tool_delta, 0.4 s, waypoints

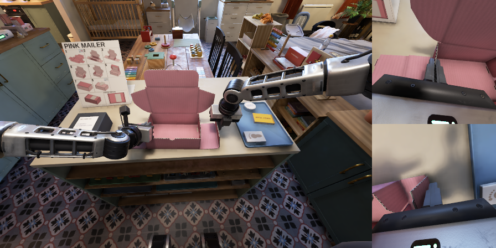R 145 456 382, -4 99 14, 100 5 -1, 0. L -162 427 370, 14 55 83, 99 -1 -16, 2. Base. Camera 477, 0 75 66, 100 0 0

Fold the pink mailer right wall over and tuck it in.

R508466464521508499500 L491501504499499501498 B500500500
